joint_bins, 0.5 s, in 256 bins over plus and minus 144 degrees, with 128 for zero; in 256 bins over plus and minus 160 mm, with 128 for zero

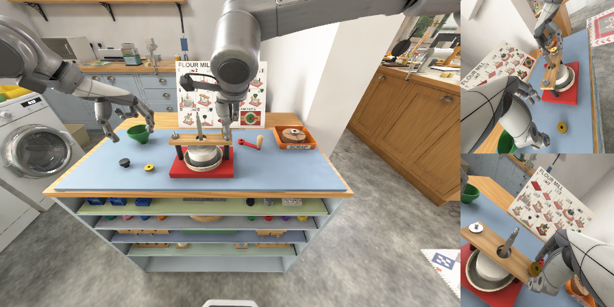R joints 126 46 -94 104 -89 70 -98, 535 22 147, 0 -1 -100, 100 8 0, 22, tips 14 24 134, 16 78 136, 7 47 80, -11 44 71. L joints 132 98 -111 131 116 -51 5, 504 281 157, 0 0 -100, -67 74 0, 70, tips 12 -8 134, 26 -93 136, 7 -94 135, -11 -43 71. Torso joints 554. Camera 139 3 383, 77 1 -63, 2 -100 0

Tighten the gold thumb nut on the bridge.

117 134 135 127 137 116 86 55 128 128 128 128 128 128 128 128 128 128 128 128 128 128 128 128 128 128 128 171 128 128 128 128 128 128 128 128 128 128 128 128 128
